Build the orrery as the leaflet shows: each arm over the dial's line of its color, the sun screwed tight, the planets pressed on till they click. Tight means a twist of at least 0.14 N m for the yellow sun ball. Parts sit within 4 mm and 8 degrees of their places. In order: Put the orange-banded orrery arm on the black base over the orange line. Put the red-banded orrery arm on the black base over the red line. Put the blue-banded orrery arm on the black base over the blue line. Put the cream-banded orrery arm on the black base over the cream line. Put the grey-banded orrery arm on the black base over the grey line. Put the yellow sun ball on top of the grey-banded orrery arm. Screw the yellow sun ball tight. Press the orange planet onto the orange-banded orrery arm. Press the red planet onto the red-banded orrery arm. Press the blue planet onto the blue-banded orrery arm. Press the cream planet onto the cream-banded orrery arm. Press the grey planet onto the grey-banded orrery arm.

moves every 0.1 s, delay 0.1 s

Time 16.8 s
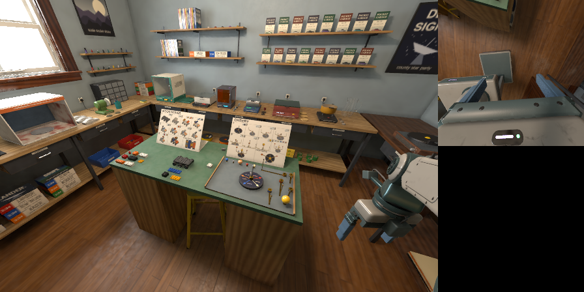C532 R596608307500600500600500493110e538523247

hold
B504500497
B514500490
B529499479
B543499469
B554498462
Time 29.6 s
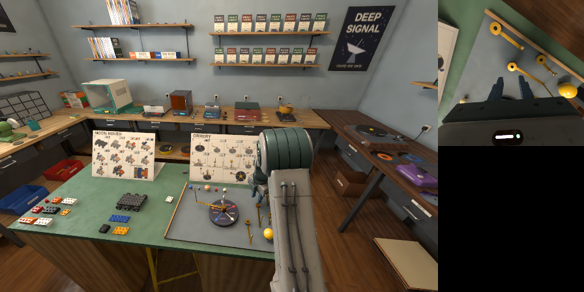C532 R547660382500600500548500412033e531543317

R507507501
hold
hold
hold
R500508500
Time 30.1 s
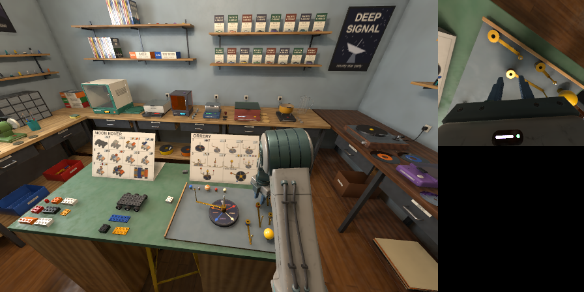C532 R550662383500600500548500412033e533544320

R500516500
R500521500
R500519500
R500514500
R500508500
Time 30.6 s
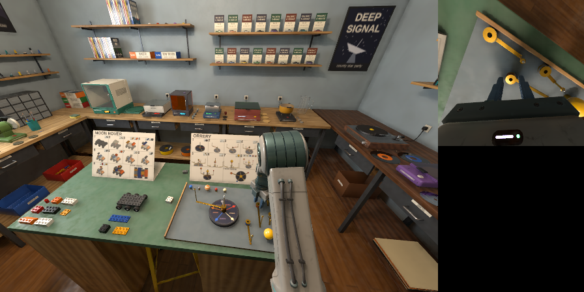C532 R550670383500600500548500412033e534548324

hold
R500501500
R500500500500500500467
hold
hold
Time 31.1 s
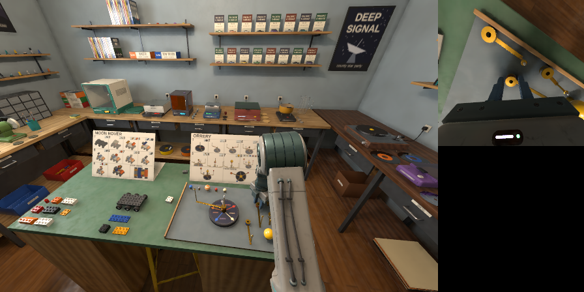C532 R550671383500600500548500412023e534549325

hold
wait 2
R499487500500495500500
R496474499500488500500
R488461497500474500500
R479457494500460500500
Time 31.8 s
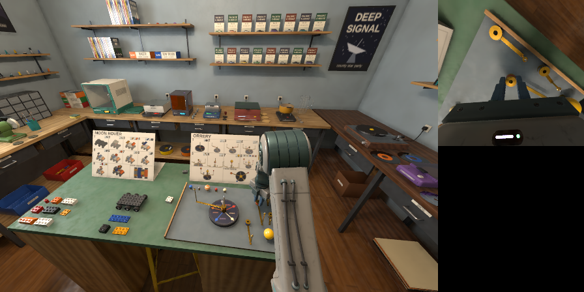C532 R548665383500600500558500419023e534546322

R473459493500453500500
R470464492500452500500
R468470493499451500500
R466472493499451500500
R465475492500451500500
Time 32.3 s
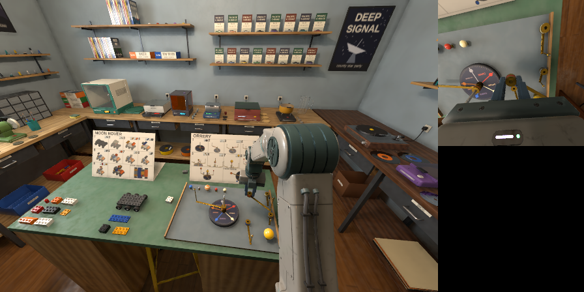C532 R534646380500600500599500489023e534536309

R464476491500451500500
R461479490500451500500
R459481491500453500500
R460487490500457500500
R463494491500464500500
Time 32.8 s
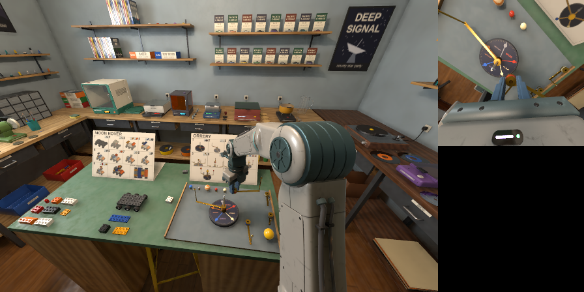C532 R514635375500600500574500568023e533532302

R474504493500473500500
R484510497500482500500
R494508499500491500500
hold
hold
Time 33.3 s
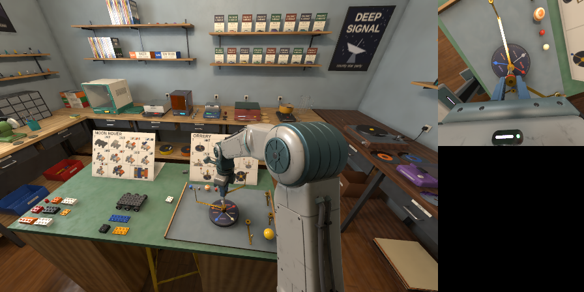C532 R504637373500600500545500589023e531533302

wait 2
R501501500
R502503500500501500500
R502505500
R500505500
R500506499
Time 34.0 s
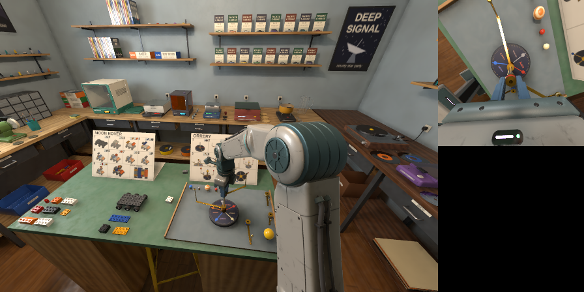C532 R505639373500600500546500589023e531533303

R500506499
R500506500
R500505500
R500505500
R501504500
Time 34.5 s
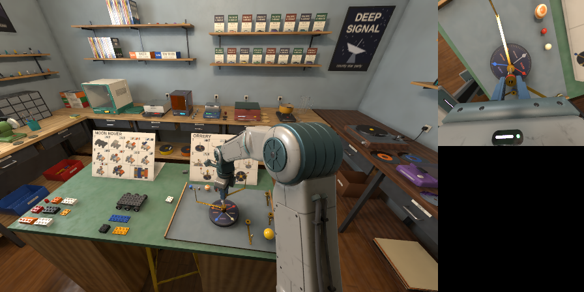C532 R504641373500600500546500589023e531534304

hold
hold
hold
hold
R500511500
R500522500
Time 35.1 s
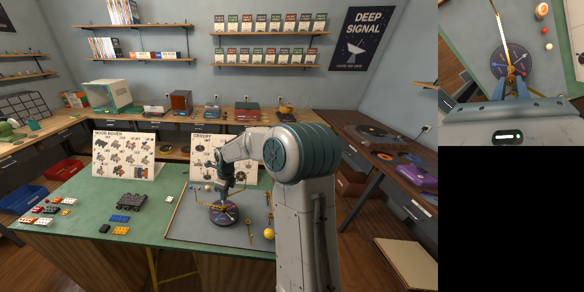C532 R505644373500600500546500589023e531535306

R500530501
R500529501
R500524500
R500518500500500500515
R500509500500500500510
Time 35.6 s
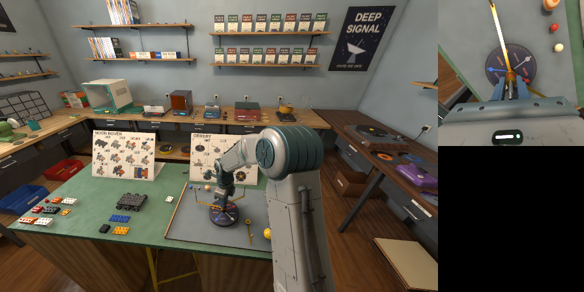C532 R505656373500600500546500589028e530539312

hold
hold
hold
hold
R508491496
R518484491500502500500
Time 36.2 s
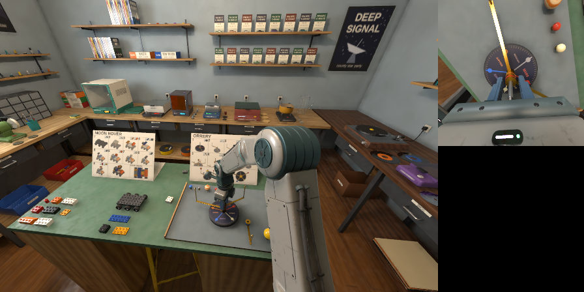C532 R505658373500600500546500589033e530539313

R537490482500506500500
R550503476500510500500
R552513475500511500500
R544515478500509500500
R531517485500506500500
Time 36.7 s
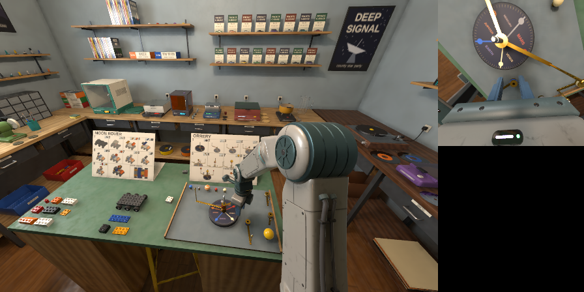C532 R525657362500600500557500582033e537534304

R519516491500504500500
R509510496
hold
hold
R500500500
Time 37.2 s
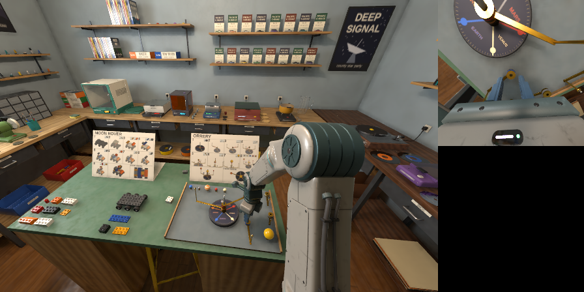C532 R532662359500600500561500579033e540534305

R500501500
R501508499
R501516499
R501520500
R500519500
R500514500
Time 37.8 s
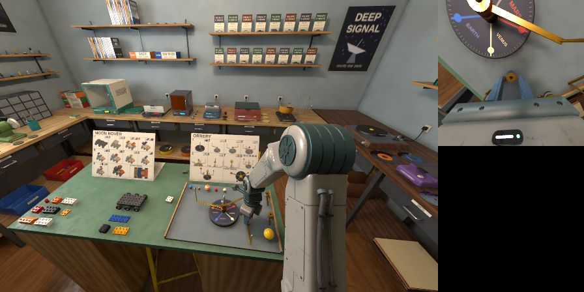C532 R532668359500600500561500579033e540537309

R500508500
hold
hold
R500500500500500500467
hold
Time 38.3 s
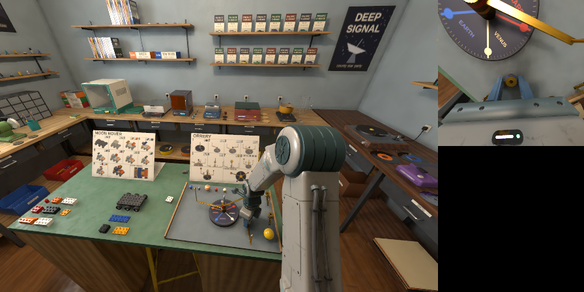C532 R532672359500600500561500579033e540538312

hold
hold
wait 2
R500488500
R499475500500502500500
R493459503500508500500
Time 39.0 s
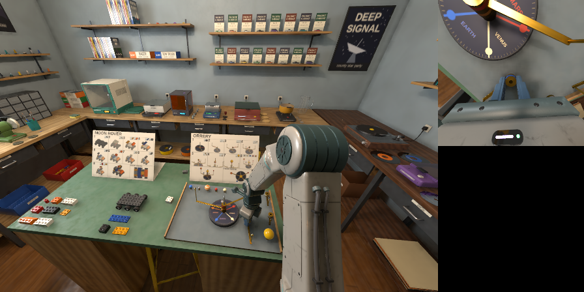C532 R532669359500600500561500579023e540538310

R485451507500515500500
R474448513499522500500
R467452516499525500500
R462459519500526500500
R461465519500524500500
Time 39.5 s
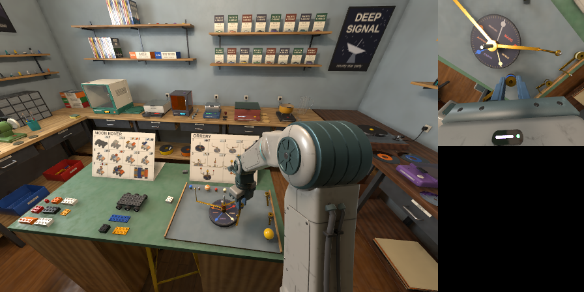C532 R521645364500600500583500555023e535531298

R463474518500520500500
R469484516500516500500
R477497511500511501500
R486505507500507501500
R494506503
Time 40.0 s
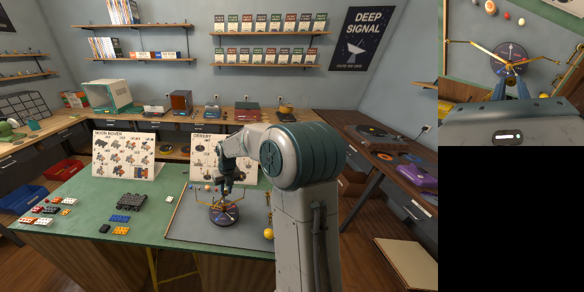C532 R505636372500600500596500528023e528532300

hold
hold
hold
R500501500
R500502499500499500500
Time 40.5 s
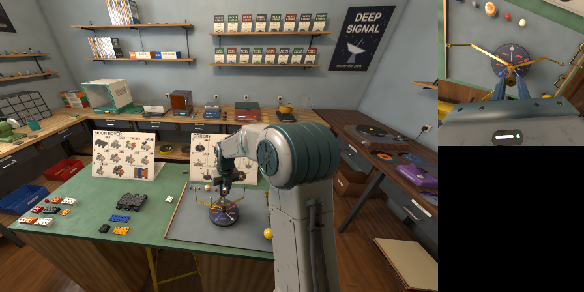C532 R504637373500600500596500527023e527533301

R500503499
R500504499
R500506500
R500506500
R500506500
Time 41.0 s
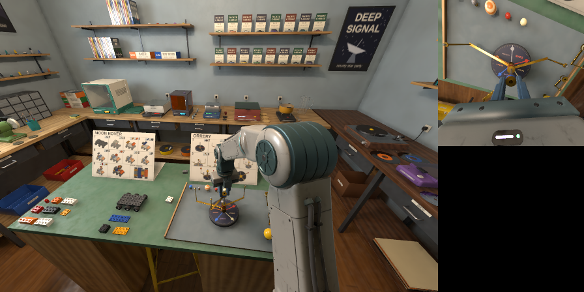C532 R504640373500600500596500528023e527533302

R500506500
R500506500
R500505500
hold
hold
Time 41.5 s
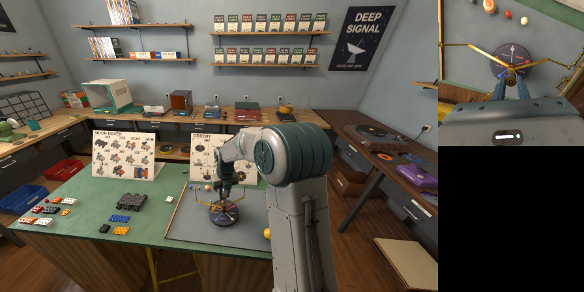C532 R504643373500600500596500528023e527534304

hold
R500508500
R500517500
R500523500
R500522500
R500517500
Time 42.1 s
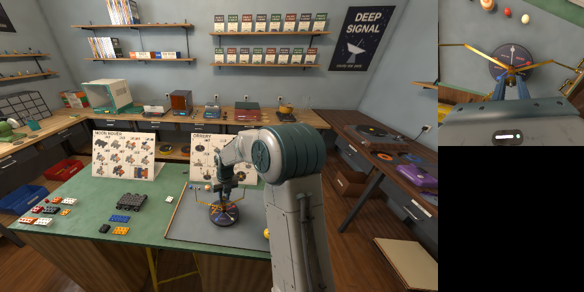C532 R504648373500600500596500528023e526536306

R500512500500500500515
R500506500500500500510
hold
hold
hold
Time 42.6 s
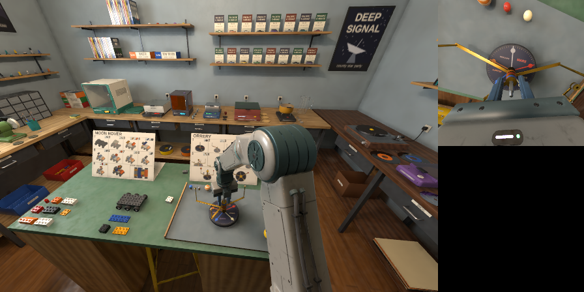C532 R504654373500600500596500528033e526538309

hold
R500486500
R501471500500501500500
R507455503501507500500
R516450506500515500500
R533457515500527500500
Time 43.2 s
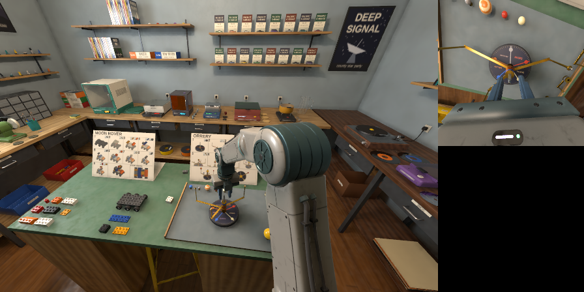C532 R506641373500600501598500521033e527534304

R548472522499536500500
R558488527499543500500
R560498528500546500500
R560507528500549500500
R559514528500550500500
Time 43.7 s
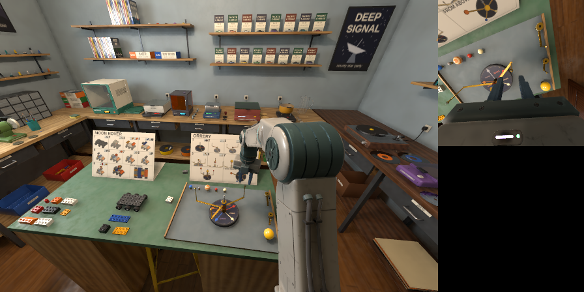C532 R535631387500600500584500446033e533535307

R557523527500549500500
R553530525500548499500
R547537521500545499500
R539543518500541500500
R528543513501534500500
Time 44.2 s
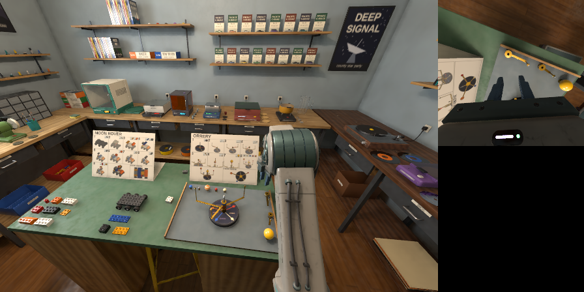C532 R559645397500600499524499403033e537545321

R517540508501527500500
R508531504501518499500
R504523502501512499500
R500512501500506500500
R499505500500502500500
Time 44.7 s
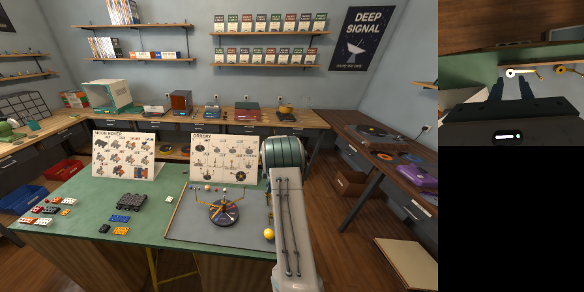C532 R566662400500600500486500401033e538556331

hold
R500499499
R500500500
R500508500
R500516501
